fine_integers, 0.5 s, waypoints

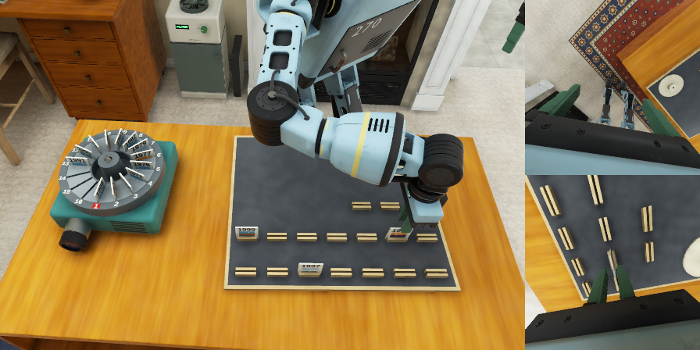R 550 -312 87, -1 0 -100, -83 56 1, 18. L 407 145 284, 0 0 -100, 0 -100 0, 110. Base. Camera 736 -804 818, -50 34 -80, 56 83 0
54997,-31249,8736,14775,-27654,-49,1781,40744,14498,28404,31412,21,3,11000,0,0,0

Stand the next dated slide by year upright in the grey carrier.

54973,-31269,8316,14793,-27685,-30,2082,40728,14509,28397,31409,22,-1,11000,-11,-10,0
